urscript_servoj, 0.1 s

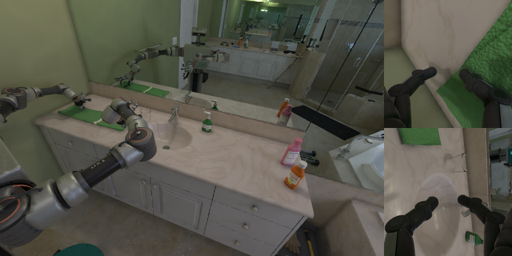R joints 98 13 -92 88 -126 54 -108, 672 107 191, 70 42 -57, 60 9 80, 29, tips 0 -24 145, 23 102 130, 0 22 147, -23 103 129. L joints 90 61 -110 43 -107 40 -138, 691 779 38, 47 53 -71, -52 -48 -71, 34, tips 0 26 145, 23 -102 129, 0 -25 147, -23 -102 129. Torso joints 700. Base. Camera 130 -734 795, 69 45 -57, 59 -80 7
servoj([1.7130, 0.2263, -1.6041, 1.5316, -2.2072, 0.9395, -1.8842]) # right
rq_move(197) # right
set_thumb([0.000, -0.024, 0.145]) # right
set_index([0.023, 0.102, 0.130]) # right
set_middle([0.000, 0.022, 0.147]) # right
set_ring([-0.023, 0.103, 0.129]) # right
servoj([1.5757, 1.0654, -1.9231, 0.7502, -1.8632, 0.6946, -2.4030]) # left
rq_move(187) # left
set_thumb([0.000, 0.026, 0.145]) # left
set_index([0.023, -0.102, 0.129]) # left
set_middle([0.000, -0.025, 0.147]) # left
set_ring([-0.023, -0.102, 0.129]) # left
set_torso([0.700])
set_base([0.000, 0.000, 0.0000])

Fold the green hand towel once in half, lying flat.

servoj([1.7126, 0.2241, -1.6043, 1.5279, -2.2060, 0.9388, -1.8862]) # right
rq_move(198) # right
set_index([0.023, 0.103, 0.129]) # right
set_ring([-0.023, 0.102, 0.130]) # right
servoj([1.5687, 1.0619, -1.9227, 0.7417, -1.8590, 0.6901, -2.4064]) # left
rq_move(175) # left
set_thumb([0.000, 0.033, 0.146]) # left
set_ring([-0.023, -0.103, 0.129]) # left
set_base([0.000, 0.000, 0.0003])
